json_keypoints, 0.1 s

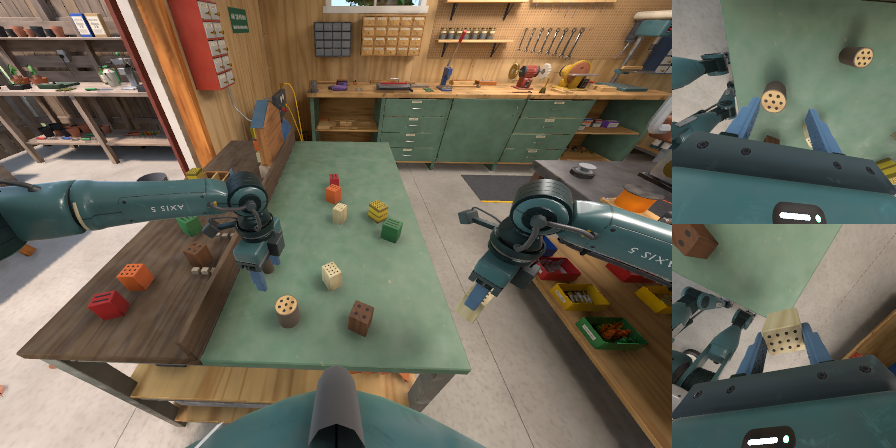R 377 -276 192, 1 0 -100, 65 -76 0, 47. L 452 152 162, 0 0 -100, 98 -20 0, 64. Base. Head 0 40. Camera 114 0 588, 77 0 -64, 0 -100 0
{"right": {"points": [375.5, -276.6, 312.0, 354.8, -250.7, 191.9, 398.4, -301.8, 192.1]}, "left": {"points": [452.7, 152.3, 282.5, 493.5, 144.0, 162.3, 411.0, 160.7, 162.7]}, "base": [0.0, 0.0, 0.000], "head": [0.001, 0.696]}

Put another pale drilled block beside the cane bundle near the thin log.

{"right": {"points": [375.6, -276.8, 312.1, 358.0, -254.6, 192.0, 395.3, -298.2, 192.2]}, "left": {"points": [473.6, 118.3, 275.5, 516.2, 116.9, 155.7, 432.2, 119.8, 155.3]}, "base": [-0.1, 0.2, 0.000]}
